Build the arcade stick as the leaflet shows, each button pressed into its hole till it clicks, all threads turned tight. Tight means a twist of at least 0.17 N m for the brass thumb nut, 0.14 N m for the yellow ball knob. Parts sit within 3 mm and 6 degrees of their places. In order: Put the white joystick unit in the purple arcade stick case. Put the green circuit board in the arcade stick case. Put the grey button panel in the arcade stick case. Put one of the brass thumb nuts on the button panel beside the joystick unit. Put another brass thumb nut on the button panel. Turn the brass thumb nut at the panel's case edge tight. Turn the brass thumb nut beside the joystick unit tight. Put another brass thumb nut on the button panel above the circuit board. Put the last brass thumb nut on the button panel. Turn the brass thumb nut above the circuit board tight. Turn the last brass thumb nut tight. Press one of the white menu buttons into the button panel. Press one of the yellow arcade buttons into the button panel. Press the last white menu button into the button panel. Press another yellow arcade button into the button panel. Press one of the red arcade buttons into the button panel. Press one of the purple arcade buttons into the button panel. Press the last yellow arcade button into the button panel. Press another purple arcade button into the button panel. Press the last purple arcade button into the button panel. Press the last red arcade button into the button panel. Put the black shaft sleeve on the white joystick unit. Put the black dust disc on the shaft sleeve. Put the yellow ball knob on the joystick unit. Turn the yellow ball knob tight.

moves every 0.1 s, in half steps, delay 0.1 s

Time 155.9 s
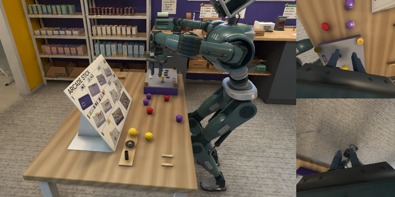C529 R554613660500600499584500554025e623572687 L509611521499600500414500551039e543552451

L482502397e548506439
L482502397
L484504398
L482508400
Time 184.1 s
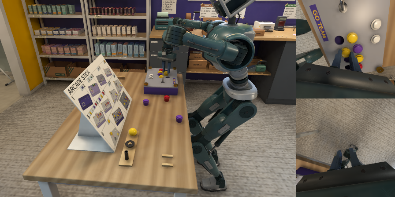C529 R554613660500600500584500554025e623572687 L528622564499600500414499550024e530548490

L500512500
L500510500
L500510500
L500510500
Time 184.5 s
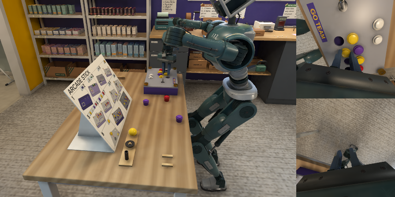C529 R554613660500600500584500554025e623572687 L528624564499600499414499550024e530549491

L500512500
hold
L500512500
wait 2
L501506498500500497510
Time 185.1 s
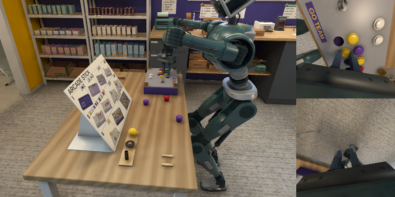C529 R554613660500600500584500554025e623572687 L527625564499600500414499550024e529550491

L501500498500500497505
hold
hold
hold
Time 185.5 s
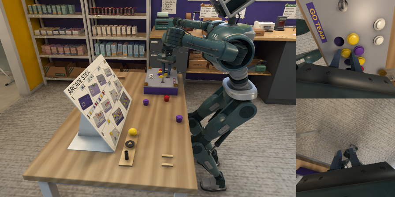C529 R554613660500600500584500554025e623572687 L528625564500600499414500550029e529550491

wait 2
L500482500
L497462495
L485450473
L477450449500500500510
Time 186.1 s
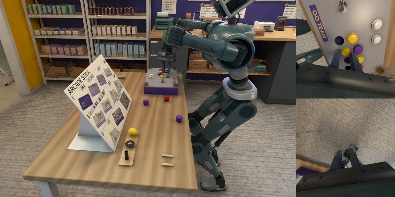C529 R554613660500600500584500554025e623572687 L527620563500600499414500551029e530547488

L467460428e519478431
L462474416
L459486409
L459492409
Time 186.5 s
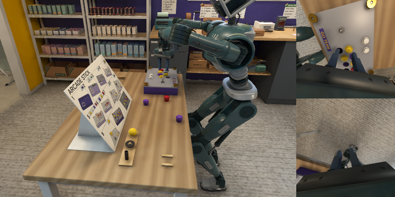C529 R554613660500600499584500554025e623572687 L521612549500600500414500550039e534544476

L459498409
L459500409
L458502408e531510438
L459502409499500502500e532508444
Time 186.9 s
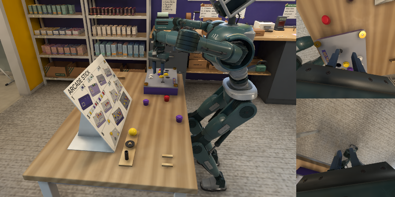C529 R554613660500600499584500554025e623572687 L512611529500600500414500551039e539547459

L458504411e531512448
L459510409
L461520411
L460528415
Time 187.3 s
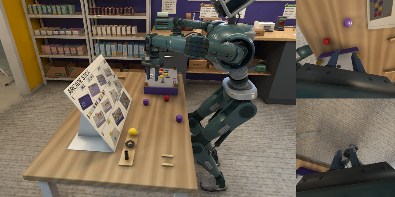C529 R554613660500600499584500554025e623572687 L502613507499600500414500551039e548552446

L466540427
L475548445
L486546466
L494538485
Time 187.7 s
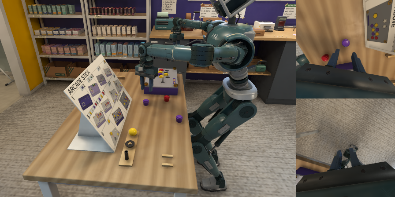C529 R554613660500600500584500554025e623572687 L496621493500600500414500550039e550557441

L498524496
L498510499
L498502499
hold
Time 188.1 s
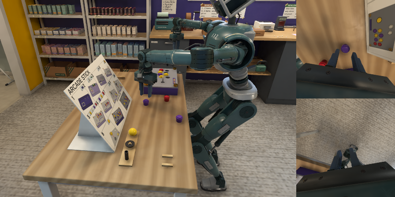C529 R554613660500600500584500554025e623572687 L495626492499600499414500551039e550558441

hold
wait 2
L502516501
L502532501e495506503
L502538501e493508505
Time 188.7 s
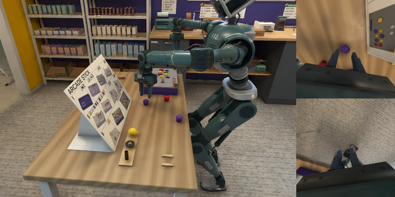C529 R554613660500600500584500554025e623571687 L495629492500600499414500551039e549559441

L502530501e495510503
L502518501e500504500
L500506500
hold
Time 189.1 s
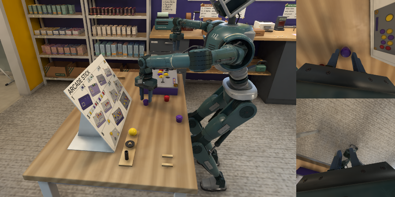C529 R554613660500600500584500554025e623572687 L495634492499600499414500550039e549560442

L500500500500500500461
hold
hold
hold
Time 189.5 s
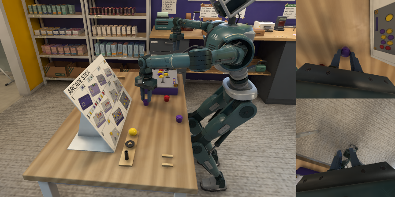C529 R554613660500600500584500554025e622572687 L495633492499600499414500551025e549560442

hold
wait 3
L500482500
L500462500
L502436507
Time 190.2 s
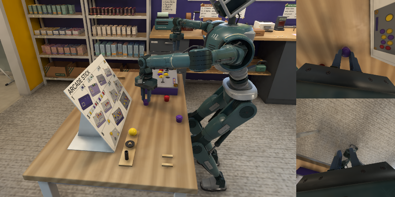C529 R554613660500600500584500554025e622572687 L495631492499600499414500550023e549559441

L508420516
L516414531
L524418547
L535432563
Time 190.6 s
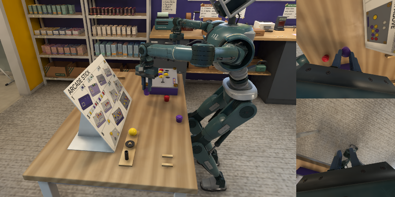C529 R554613660500600500584500554025e622572687 L498614497499600499414500550023e550553443

L543450575e485466529
L547466583e482466536
L549478587e477472543
L549490590e474478546
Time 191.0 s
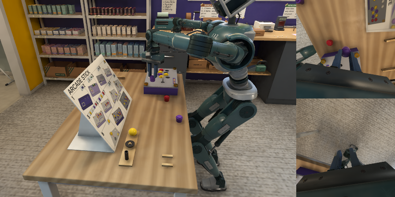C529 R554613660500600500584500554025e622572687 L507604513499600499414500550023e546546450

L549496590e472480552
L549502590e473482557
L549506590e472484562
L550512588e472488567
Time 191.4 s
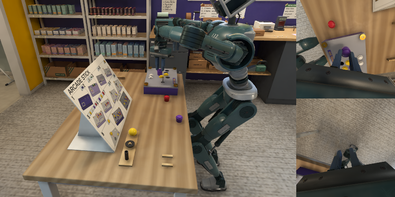C529 R554613660500600500584500554025e622572687 L518604532499600499414500550023e540542463

L548520584e473494570
L542534576e474504569
L535544563e477510561
L522546540e483514540
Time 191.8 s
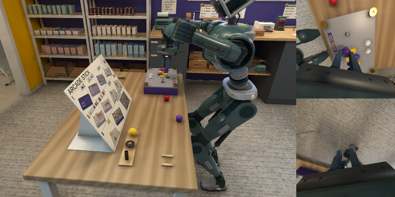C529 R554613660500600500584500554025e623572687 L528610550499600499414500550023e534542478

L511538519
L503524505
L502512501
hold
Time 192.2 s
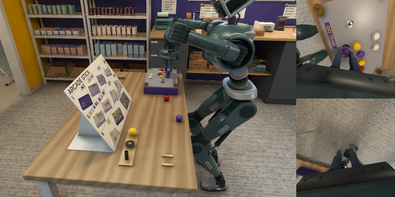C529 R554613660500600500584500554025e623572687 L530617554499600499414500550023e532544481

hold
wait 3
L500502500
L498506499
L498510499
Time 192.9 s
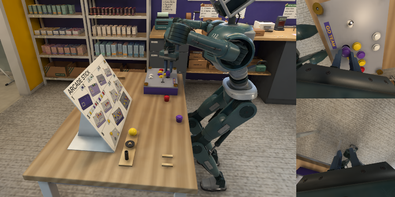C529 R554613660500600500584500554025e623572687 L530617554499600499414500551023e532544481

L500512500
L500512500
L500510500
L500510500
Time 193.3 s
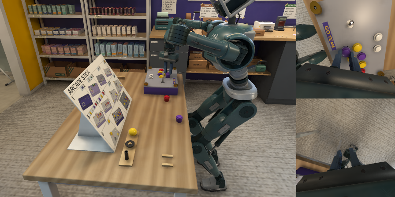C529 R554613660500600500584500554025e623572687 L530620554499600499414500551023e532546481

L500512500
L500512500
L500512500
L500510500
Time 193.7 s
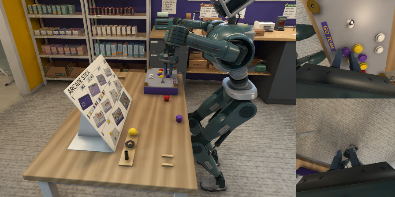C529 R554613660500600500584500554025e623572687 L530622554499600499414500551023e531547481

L500510500
L500512500
L500512500
L500510500
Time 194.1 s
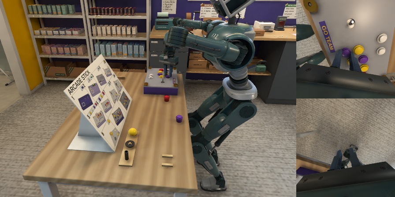C529 R554613660500600500584500554025e623572687 L530625554499600499414500551023e531548482

L500512500
L500514500
hold
hold
L500506500501500498510
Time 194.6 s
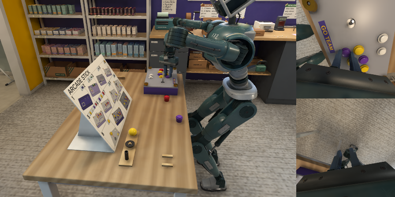C529 R554613660500600500584500554025e623571687 L530625554499600499414499550023e531548482

L500502500500500500506
L501500498
L501500498500500500500
hold
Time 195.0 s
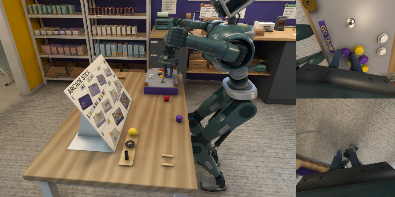C529 R554613660500600500584500554025e623572687 L530625554499600499414499550029e531548482

hold
L498480499
L499458492
L501446463
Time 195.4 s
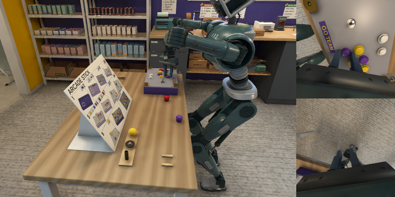C529 R554613660500600500584500554025e623572687 L530622554499600500414499550029e532546480

L503448431500500500510e531472425
L505460407e540480407
L506476395e548496397
L507488391e553510397
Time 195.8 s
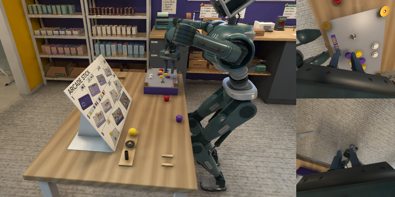C529 R554613660500600499584500554025e623572687 L530613541499600500414499550038e537543467

L507494391e560518397
L505498390e568524401
L507500388e577532405
L505502390e584536413
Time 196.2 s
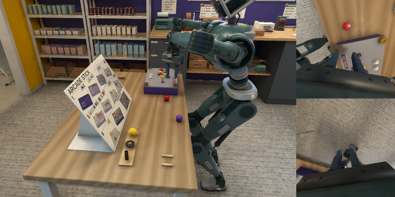C529 R554613660500600499584500554025e623572687 L532611514499600500414499550039e555548439

L505502390
L505502390
L507502388
L505504390
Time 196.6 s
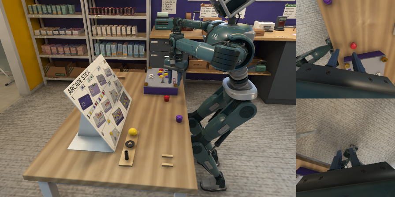C529 R554613660500600499584500554025e623572687 L533611490499600500414499550039e575559424

L504508388
L504516388
L506526393
L504542404
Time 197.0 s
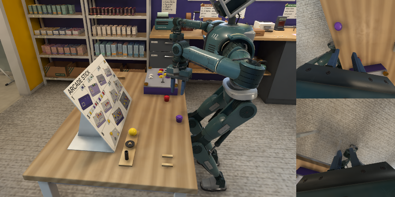C529 R554613660500600499584500554025e623572687 L534613467500600500414499550039e594570418

L502552423
L503552451
L502544478e513516503
L501528493
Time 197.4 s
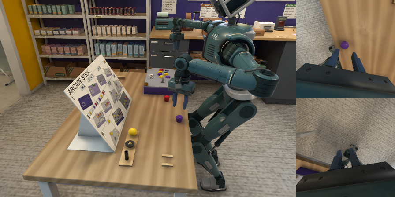C529 R554613660500600500584500554025e623572687 L535622454500600500414500550039e602574418

L498512496
hold
hold
hold
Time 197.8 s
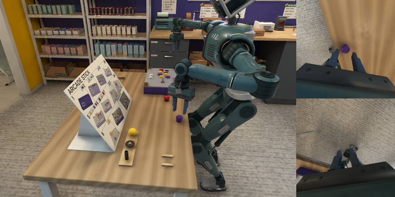C529 R554613660500600500584500554025e622572687 L535626453500600500414500550039e602576418

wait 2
L502516501
L502530501
L502534501
L500530500
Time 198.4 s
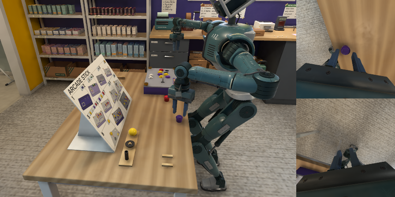C529 R554613660500600500584500554025e622572687 L535631453500600500414500550039e602576418

L500520500
hold
hold
L500498500500500500461
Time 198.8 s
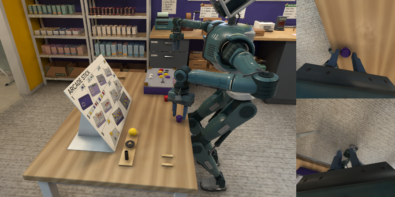C529 R554613660500600500584500554025e622572687 L535634453500600500414500550039e602575418

hold
L500500500
hold
hold
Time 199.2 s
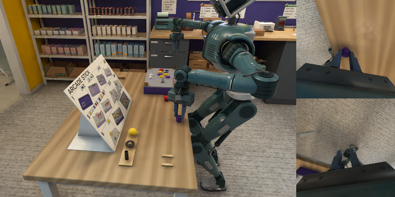C529 R554613660500600500584500554025e622572687 L535634453500600500414500550023e602575418

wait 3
L500482500
L500460503
L499438517
L497428539
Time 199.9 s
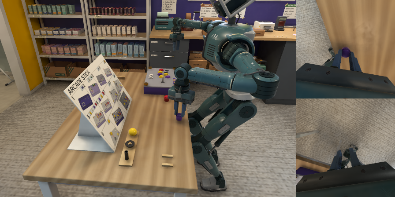C529 R554613660500600500584500554025e622572687 L535628453500600500414500550023e602575418

L495434565
L494448585
L494466597
L495478603e420446521
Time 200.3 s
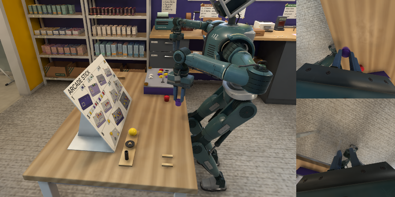C529 R554613660500600500584500554025e622572687 L534615468500600499414500550023e588567419

L496490606
L494494605
L496500606
L494500607
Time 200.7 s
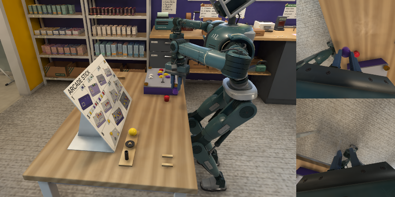C529 R554613660500600500584500554025e622572687 L533613488500600498414501550023e574558425

L494500607e410454572
L493500606e417456580
L493502606e422466586
L493502606e429474594
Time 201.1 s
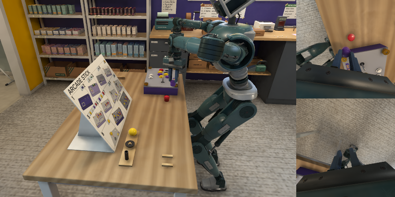C529 R554613660500600500584500554025e622572687 L532613514500600499414500550023e550546445

L493500606e437478596
L493500606e445482599
L491500608
L493500606
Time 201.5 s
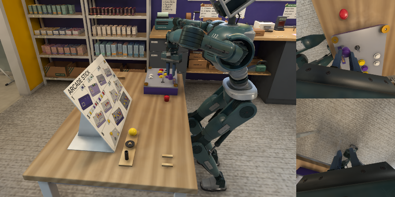C529 R554613660500600500584500554025e622572687 L531613537500600499414500550023e538542467

L493500606
L493502606
L492506603e484504602
L493510593e491506595
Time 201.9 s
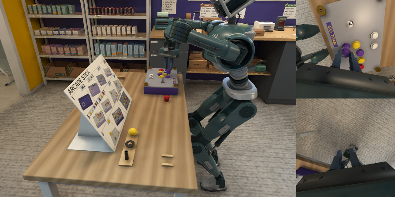C529 R554613660500600500584500554025e623572687 L530613560500600499414500550023e532543489

L494516569
L495520542
L495514519
L497508508
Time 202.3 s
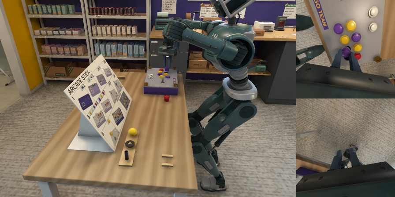C529 R554613660500600500584500554025e622572687 L529617573500600499414500550023e531545500

hold
hold
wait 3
L500502500
L499506502
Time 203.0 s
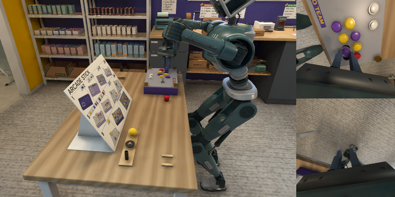C529 R554613660500600500584500554025e622572687 L529617573499600500414500550023e531545500

L499510502
L500510500
L500510500
L500510500
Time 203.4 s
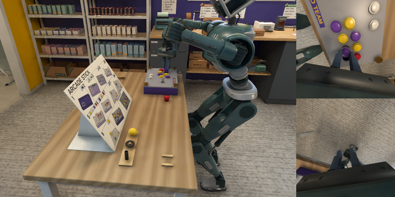C529 R554613660500600500584500554025e622572687 L529619573499600499414500550023e530546500

L500512500
L500512500
L498512499
L498512499
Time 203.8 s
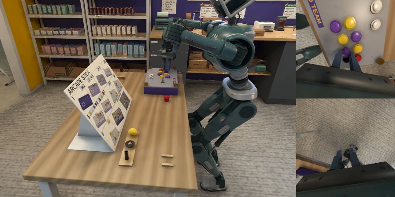C529 R554613660500600500584500554025e622572687 L529621574499600500414500550023e530548500

L500510500
L500510500
L500510500
L500510500
